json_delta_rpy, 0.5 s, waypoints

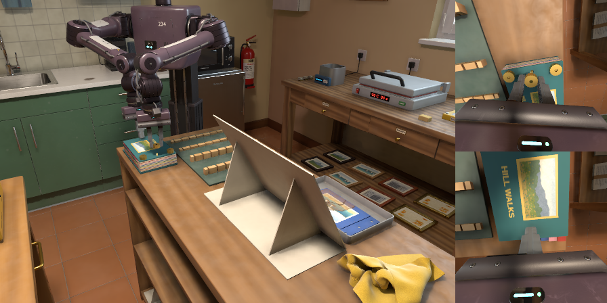R 466 84 69, 11 13 -99, 77 -64 0, 0. L 580 222 100, 0 0 -100, 58 -81 -1, 24. Base. Camera 1550 837 603, -85 -30 -43, -33 94 0

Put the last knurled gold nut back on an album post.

{"right": {"position": {"x": 0.7, "y": 0.1, "z": -0.4}}, "left": {"position": {"x": 0.8, "y": -0.3, "z": -28.8}, "rotation": {"roll": 0.0, "pitch": -0.2, "yaw": -7.5}, "grip": 0.18}, "base": {"forward": 0.1, "left": -0.1, "turn_left": 0.0}}
